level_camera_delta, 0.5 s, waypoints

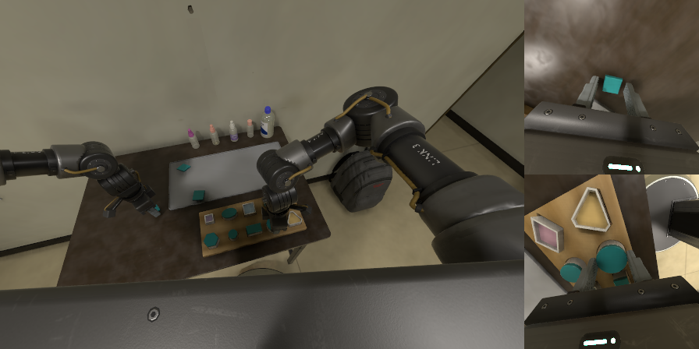R 44 637 226, 0 100 0, 11 0 -99, 53. L -415 664 290, 0 100 0, -70 0 71, 46. Base. Camera 688, 0 83 56, 100 0 0

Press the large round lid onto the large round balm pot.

R500500500499502500490 L500504501500500500500 B500500500
